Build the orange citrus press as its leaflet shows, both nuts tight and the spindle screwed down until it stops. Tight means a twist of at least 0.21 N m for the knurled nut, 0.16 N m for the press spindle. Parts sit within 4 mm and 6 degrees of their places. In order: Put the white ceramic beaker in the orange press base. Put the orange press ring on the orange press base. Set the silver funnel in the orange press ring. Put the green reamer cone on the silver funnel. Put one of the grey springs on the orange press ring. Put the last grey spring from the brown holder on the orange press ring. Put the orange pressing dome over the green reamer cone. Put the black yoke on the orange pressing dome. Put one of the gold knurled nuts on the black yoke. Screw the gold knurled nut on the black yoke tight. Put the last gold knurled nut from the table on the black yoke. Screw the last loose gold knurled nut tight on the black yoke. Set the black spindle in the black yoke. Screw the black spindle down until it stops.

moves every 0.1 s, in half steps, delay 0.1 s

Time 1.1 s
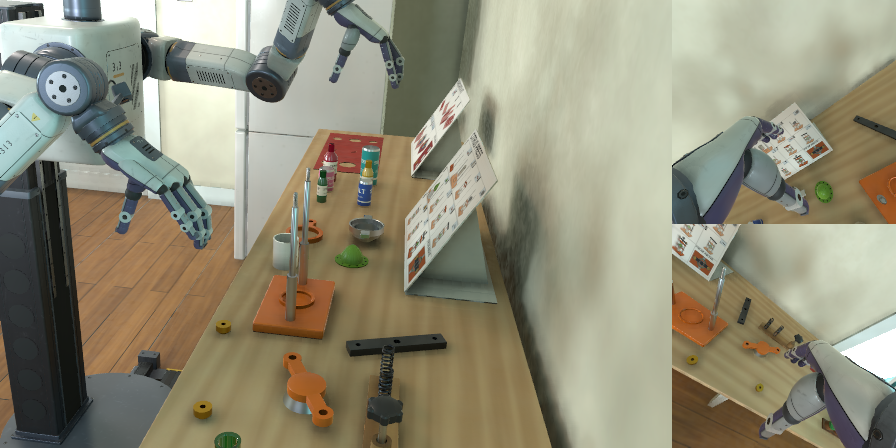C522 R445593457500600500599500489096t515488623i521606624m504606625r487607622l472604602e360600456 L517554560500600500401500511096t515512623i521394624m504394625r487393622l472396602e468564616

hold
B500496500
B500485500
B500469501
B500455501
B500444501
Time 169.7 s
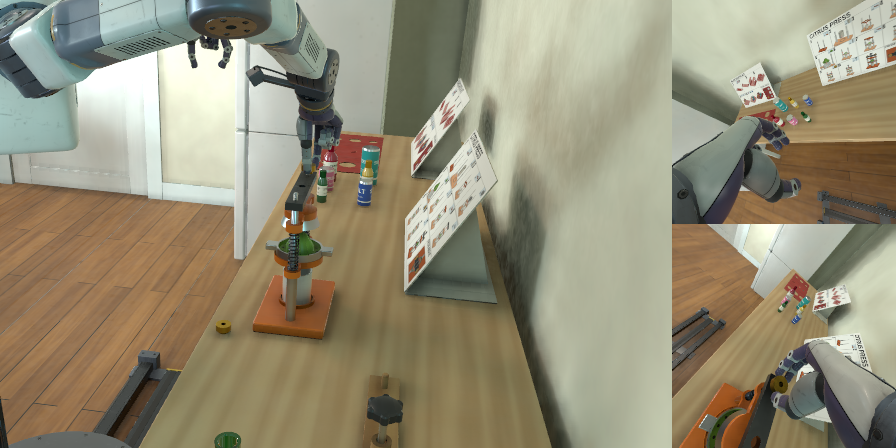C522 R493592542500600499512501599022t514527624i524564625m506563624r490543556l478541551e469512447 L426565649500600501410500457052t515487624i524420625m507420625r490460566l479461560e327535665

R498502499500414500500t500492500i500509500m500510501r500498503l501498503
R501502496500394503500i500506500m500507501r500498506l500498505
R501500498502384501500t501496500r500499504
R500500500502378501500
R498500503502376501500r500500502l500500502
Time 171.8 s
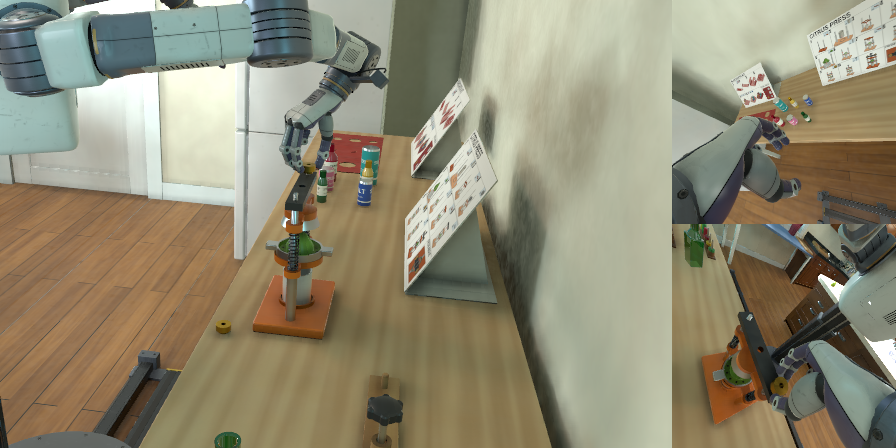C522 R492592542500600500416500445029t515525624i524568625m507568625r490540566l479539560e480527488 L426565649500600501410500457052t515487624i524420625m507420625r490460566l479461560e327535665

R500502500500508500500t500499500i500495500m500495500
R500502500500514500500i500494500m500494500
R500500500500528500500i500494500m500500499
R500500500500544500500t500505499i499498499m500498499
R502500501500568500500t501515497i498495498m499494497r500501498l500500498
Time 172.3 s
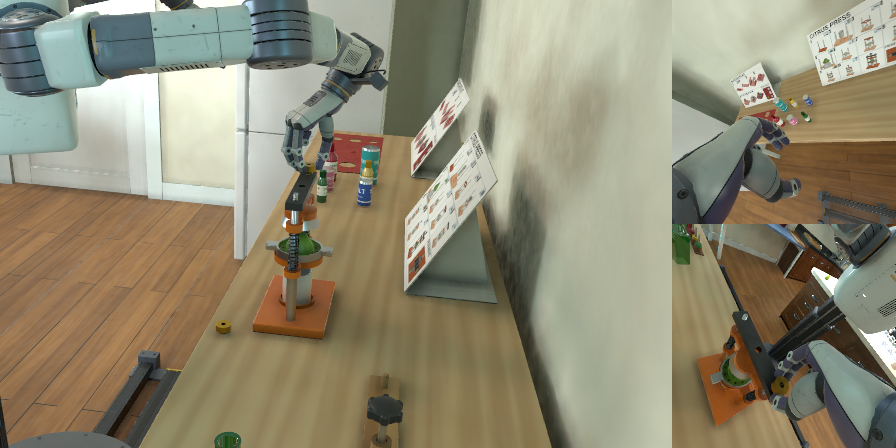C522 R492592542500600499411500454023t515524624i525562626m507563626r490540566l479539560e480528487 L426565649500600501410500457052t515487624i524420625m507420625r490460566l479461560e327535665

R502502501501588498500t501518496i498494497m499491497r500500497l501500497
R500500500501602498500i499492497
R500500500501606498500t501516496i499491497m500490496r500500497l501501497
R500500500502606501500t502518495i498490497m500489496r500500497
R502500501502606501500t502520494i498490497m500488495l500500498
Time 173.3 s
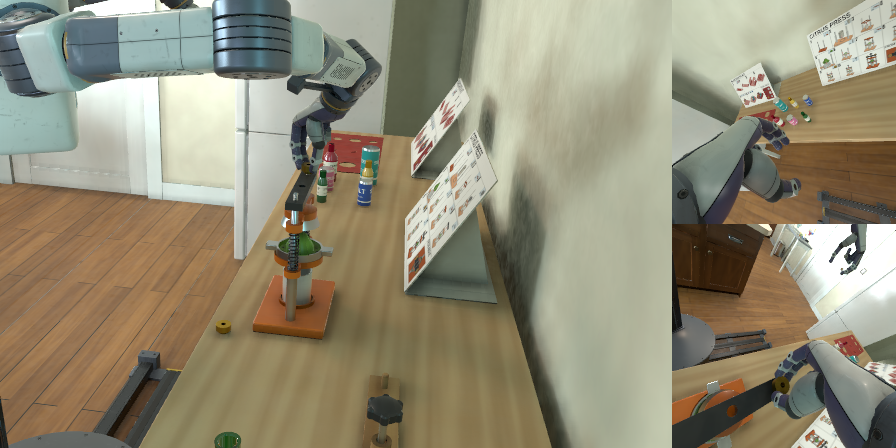C522 R492592542500600498452501588018t515529624i524561625m506563626r490540559l479540553e475526451 L426565649500600500410500457052t515487624i524420625m507420625r490460566l479461560e327535665

R501500498501604498500r500501499l500501498
R502500497501574498500
R502500497501536498500
R502500497m500487494r499501499
R502500497498502499500t501517495i498491497m500488495
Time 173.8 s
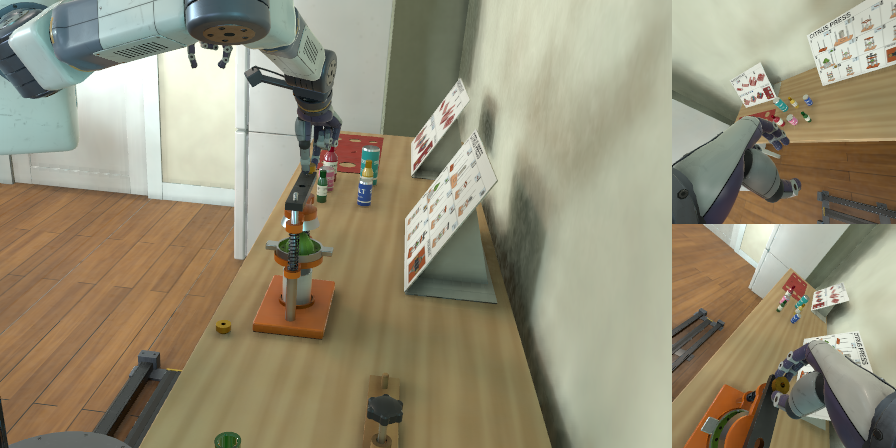C522 R492592542499600500518500598018t515529624i524561625m506563626r490542557l478541551e469513445 L426565649500600500410500457052t515487624i524420625m507420625r490460566l479461560e327535665

Rt502520494i498490497r499501499
Rt502521493m499487494
Ri498489496
Re498488506
hold
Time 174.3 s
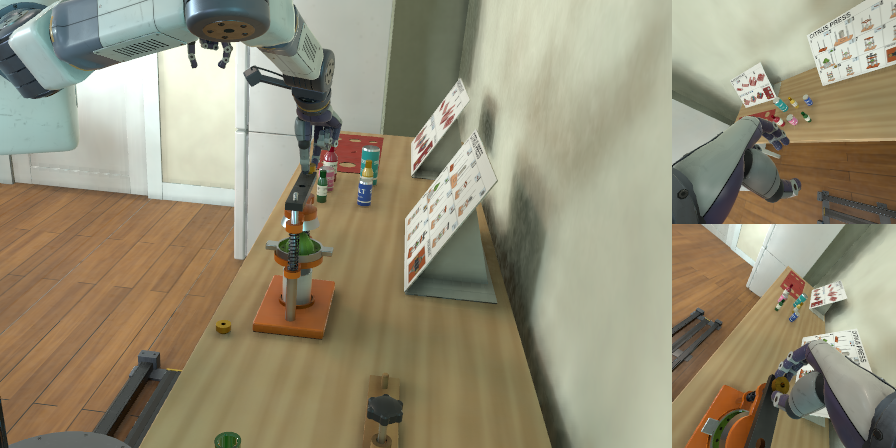C522 R492592542499600500519500598018t515529624i524561625m506563626r489542556l478542551e468513445 L426565649500600500410500457052t515487624i524420625m507420625r490460566l479461560e327535665

hold
hold
hold
R502500497498496499500t500511497i499495498m500493497
R502500497498492499500t500499500i500499500m500499500
R502500497498480499500t500498500i500502500m500502500
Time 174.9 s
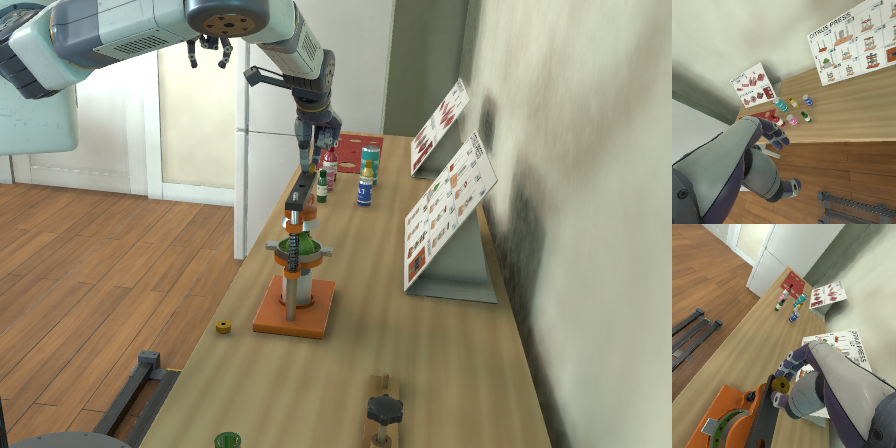C522 R492592542499600500519500598019t515529624i523561625m506563625r489542556l478542551e468512446 L426565649500600500410500457052t515487624i524420625m507420625r490460566l479461560e327535665

R502502497498464499500t500496500i500504500m500504500
R502502497498438499500t499491500i500511500m500510500r500499502l500499501e521572496
R502502497500414500500t500491500i500511500m500509500r501497503l501498505
R504502498500394503500t500496500i500508500m500506500r500498506l500499504
R502500501500384503500i500502500r500499504l501498504
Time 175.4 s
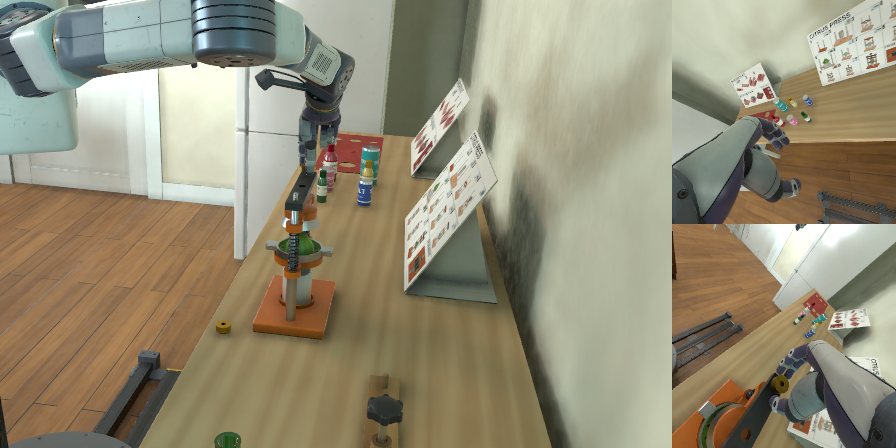C522 R493592542500600499483501598037t515520624i524572626m506572626r490541558l478540552e472523446 L426565649500600501410500457052t515487624i524420625m507420625r490460566l479461560e327535665

R502500504500378500500l500499505
R500500503500376500500i500499500r500500502
R500500503500374500500r500500502
R499500502499376502500r500500502e520496617
R500500500497376500500r500500502l501500501
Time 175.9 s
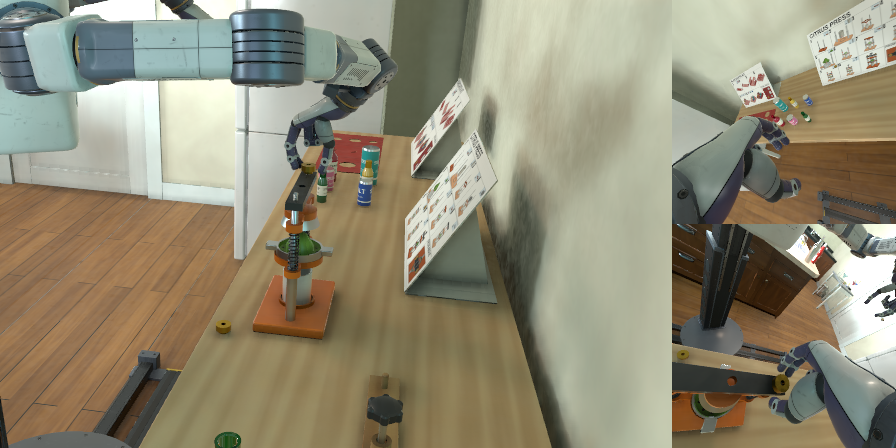C522 R493592542500600500409500541039t515520624i524574626m506574626r490540563l478539559e479531465 L426565649500600501410500457052t515487624i524420625m507420625r490460566l479461560e327535665

R500498500497378498500r500500502
R500498500497392498500r500500502
R500500500498412499500e498482562
R501500498497444500500
hold
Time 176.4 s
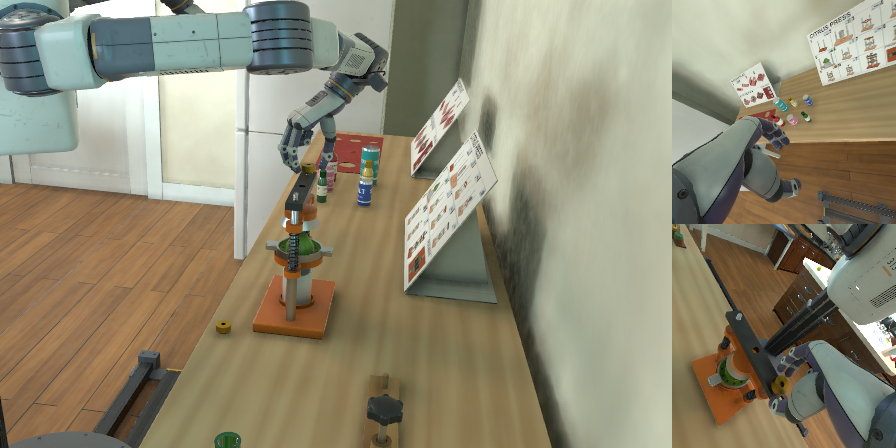C522 R493592542500600500411500454039t515520624i524574626m506574626r490540566l479539560e480529486 L426565649500600501410500457052t515487624i524420625m507420625r490460566l479461560e327535665

hold
hold
hold
Rt500505500i500495500m501494500
R499500502
R499500502498502499500i500494500m500494500
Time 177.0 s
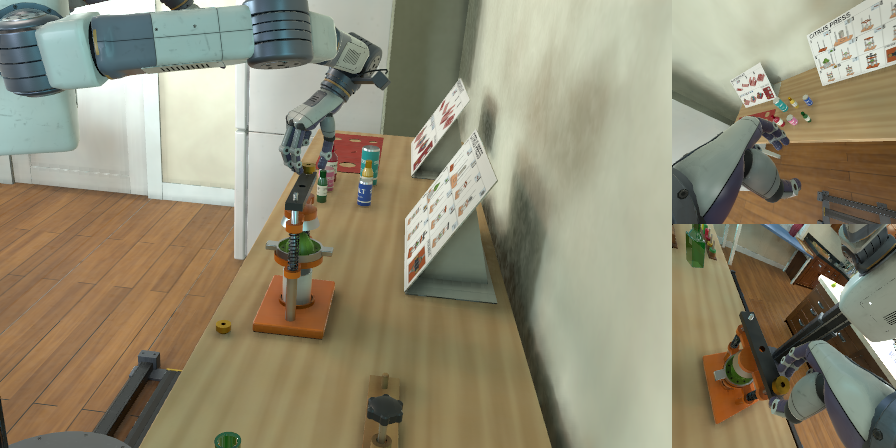C522 R493592542500600499417499445037t515521624i524573626m506573626r490540566l479539560e480528488 L427565649500600501410500457052t515487624i524420625m507420625r490460566l479461560e327535665

R500500503500504500500t500504500i500494500m500494500
R500500503500508500500t500504500i500494500m500494500
R499500502500512500500t500504500i500494500m500494500
R500500500501520498500t500504500i500499500m500499499
R502502501501534498500t500501500i500498500m500497499
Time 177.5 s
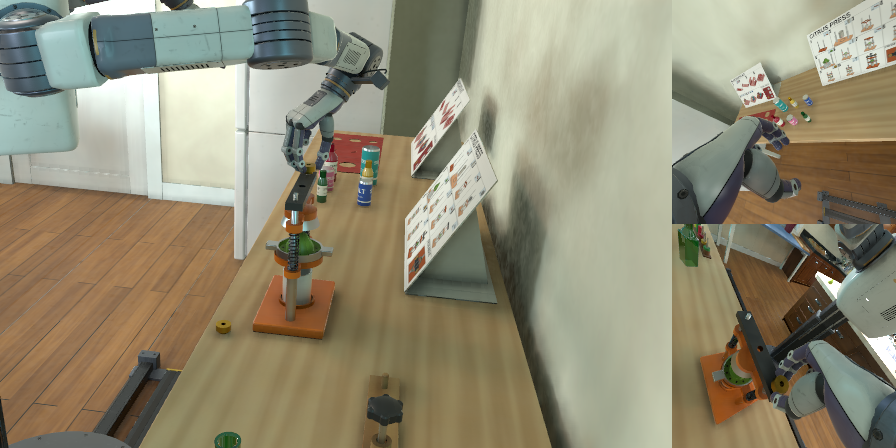C522 R493592542500600499414499448022t515527624i524564626m507565626r490540566l479539560e480528488 L426565649500600501410500457052t515487624i524420625m507420625r490460566l479461560e327535665

R502502501501554498500t501509498i499495498m499494497r500500499l500501499
R500502500500580500500t502516495i498490497m499488496r500500497l501500497
R501500498500598500500t502522492i498487495m499486494
R503500500500606500500i498488496r500500497l501500497
R502500501501606498500i498488496m500487495r500500497l501500497
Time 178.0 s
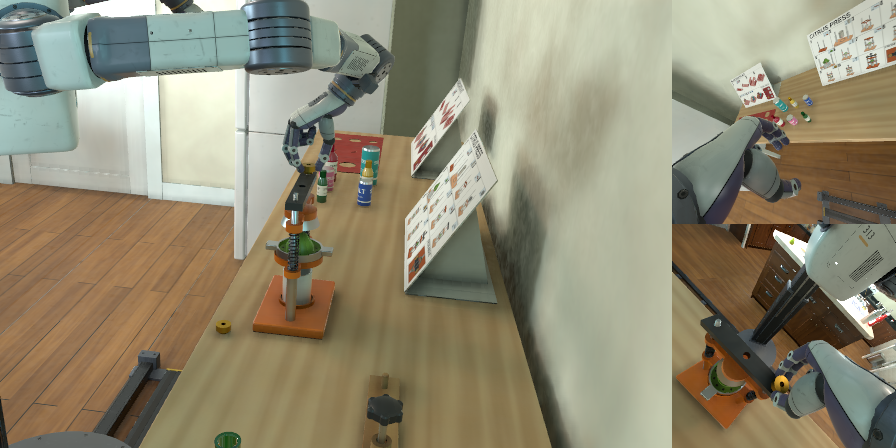C522 R493592542500600499400500495019t516529624i524563625m506564626r490540563l479539558e480529479 L426565649500600500410500457052t515487624i524420625m507420625r490460566l479461560e327535665

R500500500501606498500
R501498498501608498500r500500497l500500498
R501500498501608498500t502522493m499487495r500501497l500500498
R503500500501608498500
R501500498501608498500r500501498l500501498
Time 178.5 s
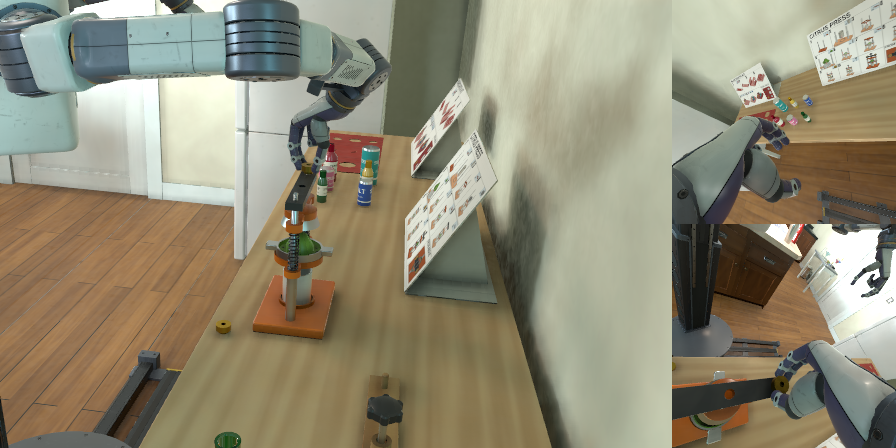C522 R492592542500600498431501572019t515529624i524562625m507564626r490540559l479539554e477528457 L426565649500600500410500457052t515487624i524420625m507420625r490460566l479461560e327535665

R503500500501606498500
R503500500501606498500
R501498498501592498500r500501499l500501499
R501498498501556498500
R501498498500524500500
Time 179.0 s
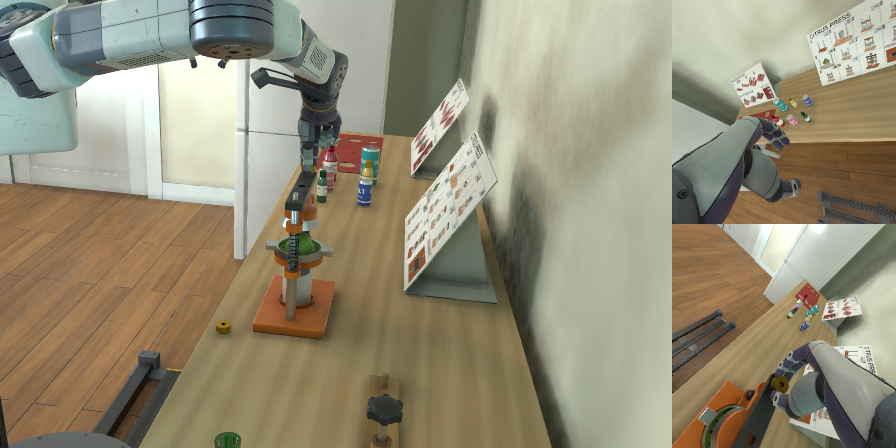C522 R492592542500600499508501600019t516529624i524562625m506564626r490541557l478540552e470517445 L426565649500600500410500457052t515487624i524420625m507420625r490460566l479461560e327535665

Rt501522493r499501499l500501499
hold
hold
Re498484506
hold
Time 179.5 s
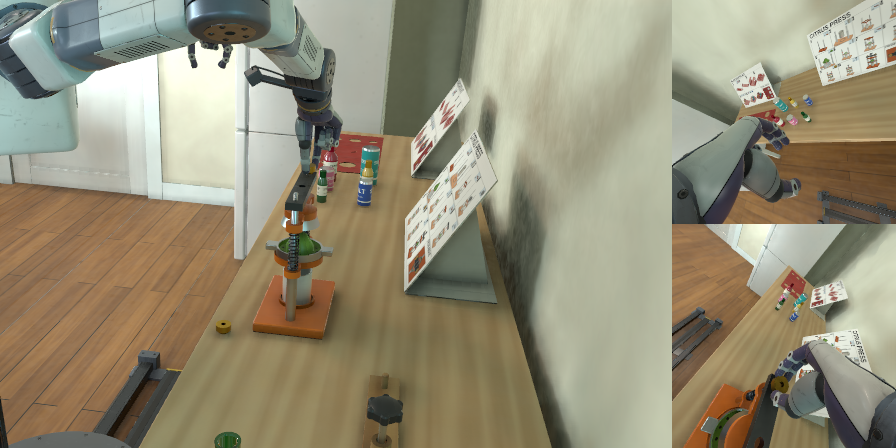C522 R492592542500600499519501598019t516529624i524562625m506564626r490542556l478542551e469513445 L426565649500600500410500457052t515487624i524420625m507420625r490460566l479461560e327535665

hold
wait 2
R500500500500498500500t500511497i499494499m500493498
R500500500500494500500t500499500i500499500m500499500
R502500501500480500500t500498500i500502500m500502500
R502500501500464500500t500496500i500504500m500504500
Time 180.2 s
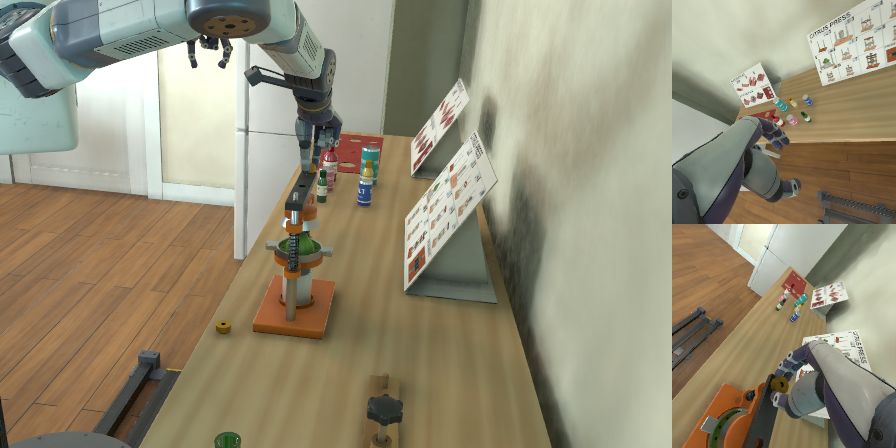C522 R492592542500600499517501598020t516528624i524563626m507564626r490542556l478542551e469512446 L426565649500600501410500457052t515487624i524420625m507420625r490460566l479461560e327535665

R503502500500438500500t499491499i500511499m500511499r500499502l500499501e519572495
R501502498500414500500t499491499m500509499r501497503l501497503
R501502498502394501500t499495500i500506500m500505499r500499506l500499504
R499498502502382501500t500500501r500499504l501499503
R498498503502378501500r500500503l500501504
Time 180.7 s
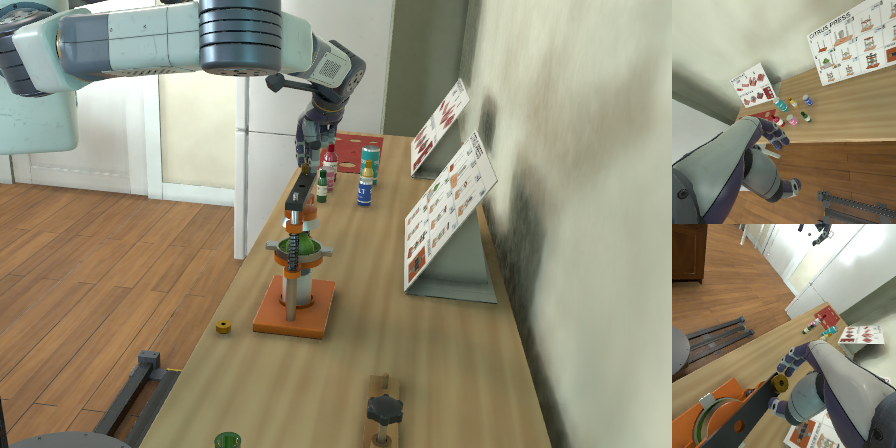C522 R493592542500600499465501594040t515518624i524573625m507574625r490540559l478539553e473525448 L427565649500600501410500457052t515487624i524420625m507420625r490460566l479461560e327535665

R498500503500376500500r500500502l501499504
R499500502500376500500t500501500r500500502l501499504
R502500501498374499500r500500502e520494617
R500502503498376499500r500500502
R500500503497378498500r500500502
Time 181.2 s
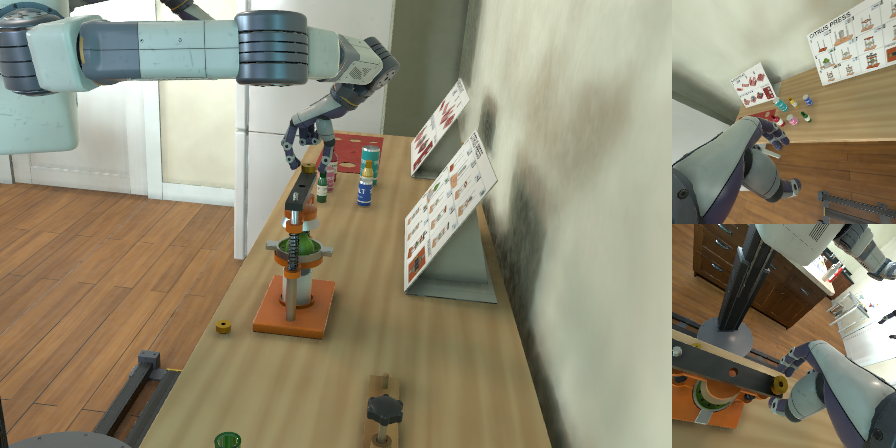C522 R493592542500600501403500522038t515520625i524573626m507574625r490540564l479539559e480531470 L427565649500600501410500457052t515487624i524420625m507420625r490460566l479461560e327535665

R499500502496392499500
R500498500497412498500e498482562
R501500498497446498500
R501500498498474499500
hold
